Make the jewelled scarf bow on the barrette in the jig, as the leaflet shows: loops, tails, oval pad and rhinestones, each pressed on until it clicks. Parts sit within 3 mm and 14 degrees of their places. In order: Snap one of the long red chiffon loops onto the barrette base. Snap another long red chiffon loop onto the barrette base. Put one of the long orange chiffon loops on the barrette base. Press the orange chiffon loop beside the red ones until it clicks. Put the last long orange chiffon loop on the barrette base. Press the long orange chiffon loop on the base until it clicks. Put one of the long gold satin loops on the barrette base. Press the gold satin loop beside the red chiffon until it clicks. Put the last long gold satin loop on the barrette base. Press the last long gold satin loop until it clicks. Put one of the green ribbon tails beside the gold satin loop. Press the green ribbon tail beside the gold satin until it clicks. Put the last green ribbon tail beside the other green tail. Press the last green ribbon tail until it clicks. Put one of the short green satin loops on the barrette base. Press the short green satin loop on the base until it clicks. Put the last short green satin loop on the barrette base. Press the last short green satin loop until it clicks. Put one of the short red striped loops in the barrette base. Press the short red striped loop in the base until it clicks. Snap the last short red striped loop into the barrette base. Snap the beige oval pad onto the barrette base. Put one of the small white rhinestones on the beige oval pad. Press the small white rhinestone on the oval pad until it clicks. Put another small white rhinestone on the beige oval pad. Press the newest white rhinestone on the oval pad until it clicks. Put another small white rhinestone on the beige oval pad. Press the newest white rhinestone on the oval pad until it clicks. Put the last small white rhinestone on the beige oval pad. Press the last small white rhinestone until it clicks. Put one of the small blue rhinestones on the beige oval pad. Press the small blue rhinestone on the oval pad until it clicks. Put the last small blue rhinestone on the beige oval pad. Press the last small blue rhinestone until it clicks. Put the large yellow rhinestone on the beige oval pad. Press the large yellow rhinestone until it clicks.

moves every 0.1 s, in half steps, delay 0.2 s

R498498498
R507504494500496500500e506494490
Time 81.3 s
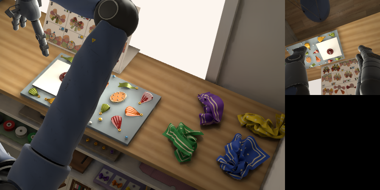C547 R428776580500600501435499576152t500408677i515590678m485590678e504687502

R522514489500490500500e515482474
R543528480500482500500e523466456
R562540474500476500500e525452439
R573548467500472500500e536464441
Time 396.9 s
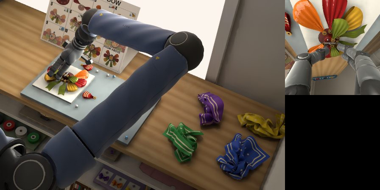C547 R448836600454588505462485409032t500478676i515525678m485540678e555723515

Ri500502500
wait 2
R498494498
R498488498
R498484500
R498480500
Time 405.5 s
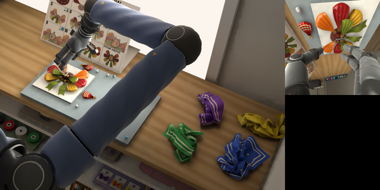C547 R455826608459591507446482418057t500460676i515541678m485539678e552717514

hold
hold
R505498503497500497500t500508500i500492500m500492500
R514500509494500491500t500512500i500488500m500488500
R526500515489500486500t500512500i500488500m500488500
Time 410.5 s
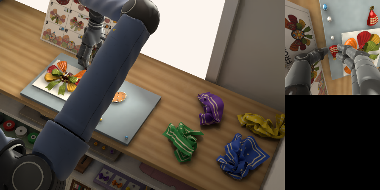C547 R477839619489598481441479422024t500476676i515523678m485522678e521711535

Rt500505500m500495500
Rt500505500i500493499m500495500
R498504500t500505500i500492499m500495500
Rt500499500m500495500
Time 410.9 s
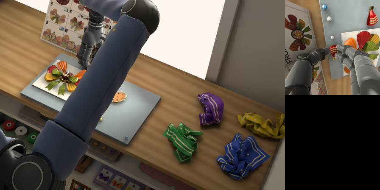C547 R477839618489598481441479422016t500481677i515521679m485517678e521711535

Rt500499500m500495500
Ri500491499m500495500
Rm500494500
hold
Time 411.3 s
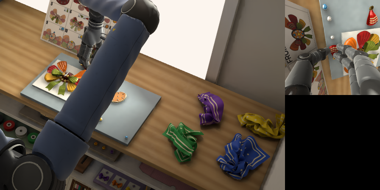C547 R477839619489598481441478422013t500481677i515521680m485512678e521711535

Ri500490498
hold
Ri500490498
hold
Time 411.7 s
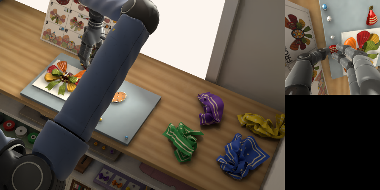C547 R477838619489598481441478422010t500481677i515520680m485508678e521711535

Ri500490498
Ri500489498
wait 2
R498504498i500488498
hold
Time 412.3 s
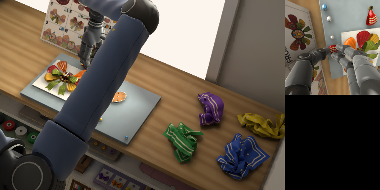C547 R477838619489598481441478422010t500481677i515520681m485507678e521711535

R498502500i500488497
Rt500504499i500491496m500497499
R496504501t500506498i500490496
R494502501t500505498m500496498
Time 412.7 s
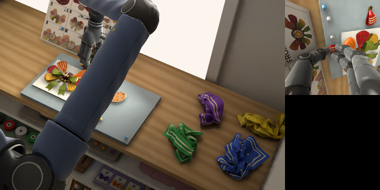C547 R477838619489598481441478422008t500481677i515516681m485507678e520710535

R490502502m500498499
R485502505
R483502506
R483502506
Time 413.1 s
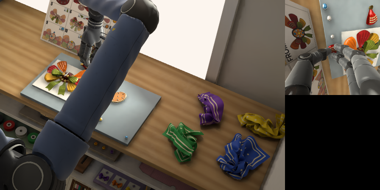C547 R476838619489598482441479422000t500486675i515511678m485504677e520711536

R483502506
R483500506
R484500503
R486500503
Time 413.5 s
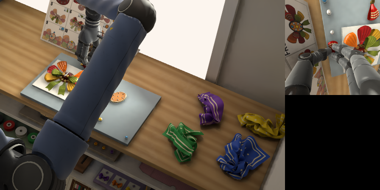C547 R473838621489598482441479422000t500486675i515507677m485504677e517711538

R488498503t500501500
R490498502
hold
Rt500502501i500499501m500503501
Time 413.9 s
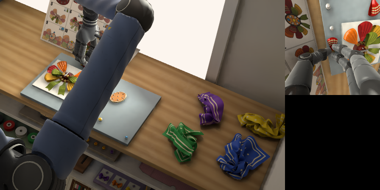C547 R471839622489598482441479422000t500487675i515507677m485504677e516712538

hold
Rt500502501
Rt500503501
Rt500499500i500499500m500499500
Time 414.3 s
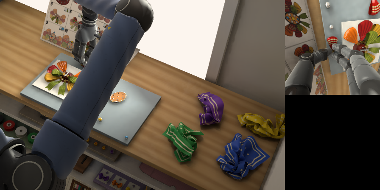C547 R471839622489598482441479422000t500489676i515507678m485506677e516712538

Rt500502499i500497499m500497499
Rt500503498
R498496498t500503499
R498492498i500498499
R498488498
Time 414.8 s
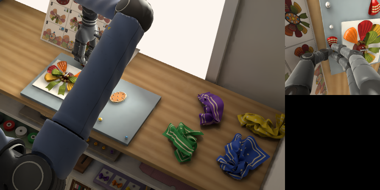C547 R471838622489598482441479422000t500491676i515505678m485505677e516712538

R498486498
R498488498
hold
R498496500
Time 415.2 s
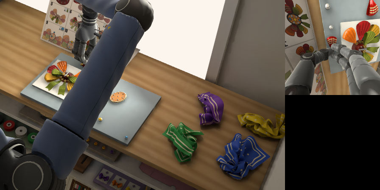C547 R471836622489598482441479422000t500491676i515505677m485505677e516710538

Re493498504
hold
hold
hold
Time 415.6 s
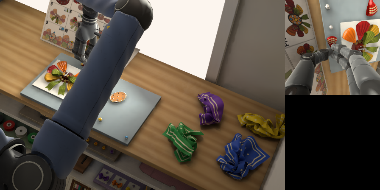C547 R471836622489598482441479422000t500491676i515505677m485505677e515709538

R500498498502498498500t500500499i500501500m500501500
R503496495t500494500i500508500m500508500
R508494492501498496500t500488501i500515501m500515501
R514492491500498492500t500486501i500516501m500517501
R516496490500498492500
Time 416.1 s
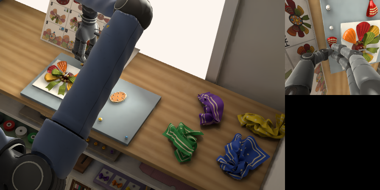C547 R472836622491598483441480421000t500488675i515509677m485508677e516708537

R514500491i500506500
R513504493500498498500
R511506493
R505504495
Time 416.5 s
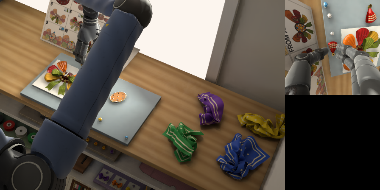C547 R475836620495598483442483421024t500476676i515522678m485523678e516707536

R501500496
hold
R498498498
hold
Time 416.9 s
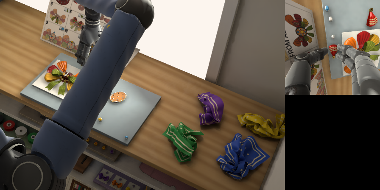C547 R477837619495598483442483420025t500475676i515523678m485523678e516707536

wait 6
R498500498
R498504498
R500506498
R500506498
R498504498
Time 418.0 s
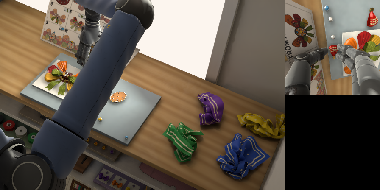C547 R477838619495598482442483420025t500475676i515523678m485523678e517708536

R498502500
R498500500
R498500498
hold
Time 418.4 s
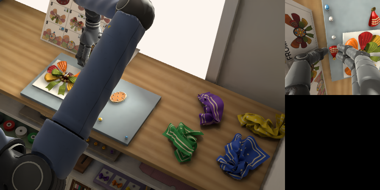C547 R477839619495598482442483420025t500475676i515523678m485523678e517708537

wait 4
Rt500504500i500495500m500495500
hold
Rt500504500i500495500m500495500
Rt500499500i500499500m500495500
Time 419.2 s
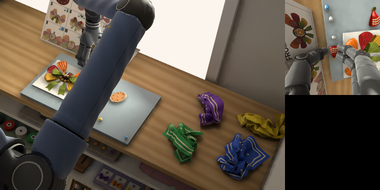C547 R477839619495598482442483420021t500477676i515521678m485521678e517709537

Rt500499500m500495500
Rm500494500
Rt500503499i500497499m500498499
Rt500505499i500496499
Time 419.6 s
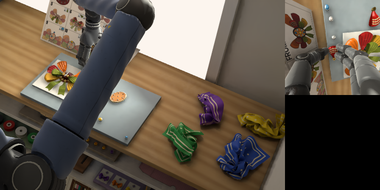C547 R477839619495598482442483420018t500477677i515520678m485516679e517708537

Rm500498498
hold
hold
hold
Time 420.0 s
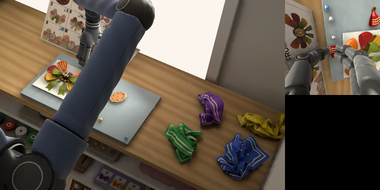C547 R477839619495598482442483420017t500478676i515519678m485516678e517708537

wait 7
R498496500
hold
hold
R498496498
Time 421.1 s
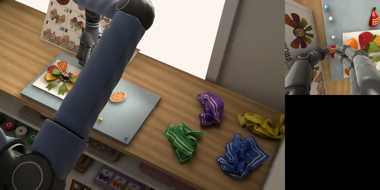C547 R477839619495598482442483420017t500479677i515519679m485516678e517708537

hold
hold
R498496498
R498494498
R497492497
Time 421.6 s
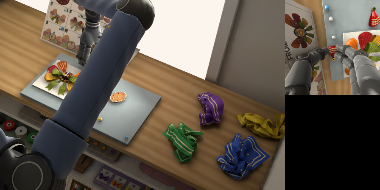C547 R477839619495598482442483420017t500479677i515519679m485516678e517708536

R497492497
R498490498
R498490500
R496490501
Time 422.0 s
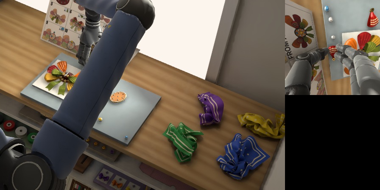C547 R477837619495598483442483420017t500479677i515519679m485516678e517707536

R496490499
R498492498
R498494498
hold
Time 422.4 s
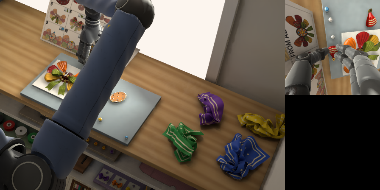C547 R477836619495598483442483420017t500479677i515519679m485516678e516707536

hold
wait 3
R498490498
R497482497
R494470493
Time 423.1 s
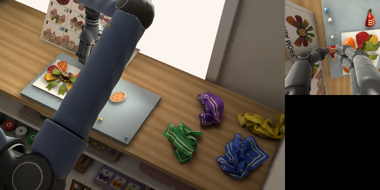C547 R477835619495598482442483420017t500479677i515519679m485516678e516706535

R492462490
R488464484500494498500
R485474479499488496500
R482484475499486494500
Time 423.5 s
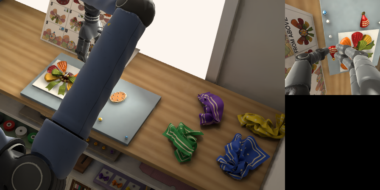C547 R476829617496598483443483419017t500479677i515519679m485516678e516702533

R481490471499484494500e473478498
R483496471497482495500
R484498473497482495500
R484498475499484494500
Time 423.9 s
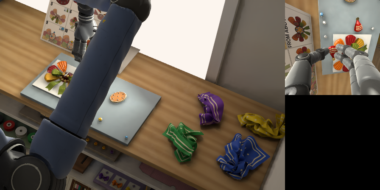C547 R473827611502598481453485413017t500479677i515519679m485516678e511696531

R484498475499484494500
R482498473499482496500
R482500473497482497500
R482498473499484494500
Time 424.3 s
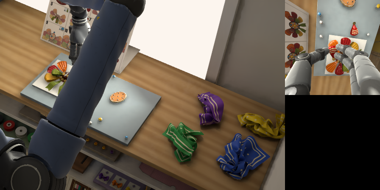C547 R470827606508598481464485408017t500479677i515519679m485516678e508692530

R482498475499484494500
R485498477499486496500
R488500482499488496500
R492502490
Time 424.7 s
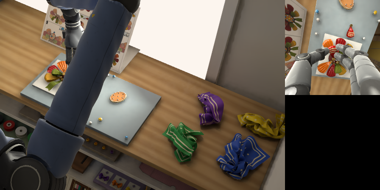C547 R467827601514597482474486404017t500479677i515519679m485516678e504689530

R495504497
R496502499
hold
hold
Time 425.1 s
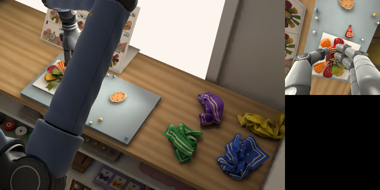C547 R466828599515597482477486404017t500479677i515519679m485516678e503689530

hold
R498498500
hold
hold
hold
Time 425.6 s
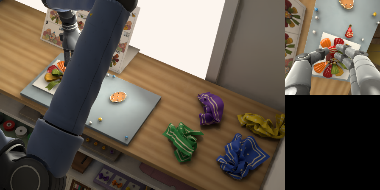C547 R466828600515597482477486404017t500479677i515519679m485516678e503689530

hold
R498500498
R498504498
R498506498
R496506499
R496504501
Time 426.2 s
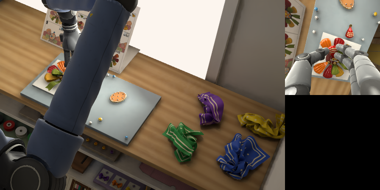C547 R466829599515597482477486404017t500479677i515519679m485516678e503690531

R496504501
hold
hold
hold
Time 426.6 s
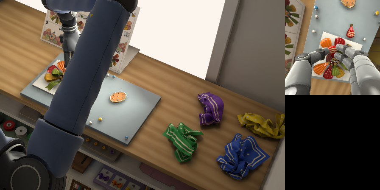C547 R466831600515597482477486404017t500479677i515519679m485516678e503691531

R498498498
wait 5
R498500498
hold
R498502500
R498502500
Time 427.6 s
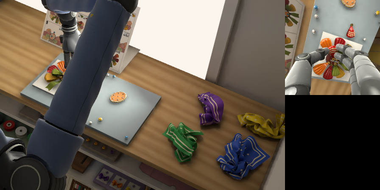C547 R466831600515597482477486404017t500479677i515519679m485516678e503691531

R498502498
R498502498
hold
hold
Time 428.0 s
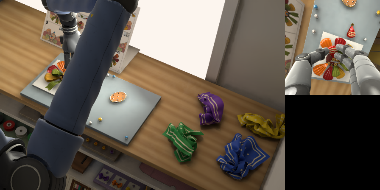C547 R466832600515597482477486404017t500478677i515519679m485516678e504692532

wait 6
R498498498
hold
R498500498
hold
hold
R498498498
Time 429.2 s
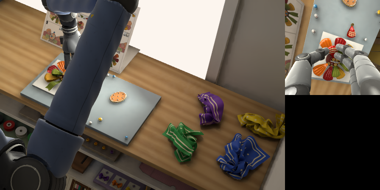C547 R466832600515597482477486404017t500478677i515519679m485516678e504692532

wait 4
Rt500498499i500501500m500499500
Ri500501500m500499500
Ri500499500m500499500
Rt500497500i500499500m500501500
Rt500496501m500501500
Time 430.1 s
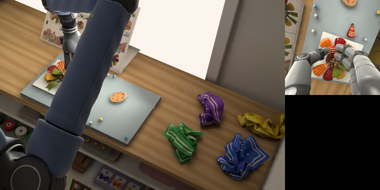C547 R466832600515597482477486404019t500477676i515520679m485516678e504692532

hold
hold
hold
Rt500499500i500501500
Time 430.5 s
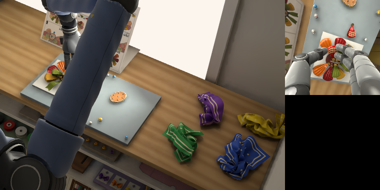C547 R466832600515597482477486404023t500472677i515519678m485516678e504692532

Rm500499500
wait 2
R497496497
R497494497e494496501
R497490497
R495486497
R497484497
R497484497
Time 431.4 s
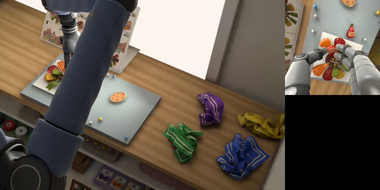C547 R466831599515597482477486404023t500472677i515519678m485516678e503690531

R497486497
R498490498
R498494498
R498496498
